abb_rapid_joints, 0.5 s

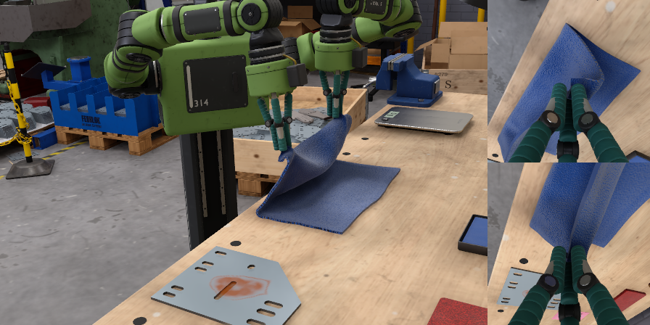R joints 116 -1 -103 51 -66 86 -145, 582 32 1010, 19 9 -98, -26 96 4, 7. L joints 123 48 -97 106 116 -101 75, 420 197 1010, -1 0 -100, -27 96 0, 7. Torso joints 600. Camera 1522 -245 1342, -92 20 -35, 23 97 -5
T_ROB_R: MoveAbsJ [116.5,-0.6,-103.1,50.6,-66.3,86.2,-145.4], vmax, fine, tool0;
T_ROB_R: g_MoveTo 7.3;
T_ROB_L: MoveAbsJ [122.5,47.7,-96.7,106.1,116.2,-100.8,75.0], vmax, fine, tool0;
T_ROB_L: g_MoveTo 6.9;
Set_torso [599.7];

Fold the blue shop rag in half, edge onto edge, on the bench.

T_ROB_R: MoveAbsJ [108.9,-3.0,-106.3,52.4,-74.3,69.0,-141.2], vmax, fine, tool0;
T_ROB_R: g_MoveTo 7.7;
T_ROB_L: MoveAbsJ [115.0,51.9,-102.3,103.0,106.5,-94.0,65.5], vmax, fine, tool0;
T_ROB_L: g_MoveTo 7.2;
Set_torso [600.6];
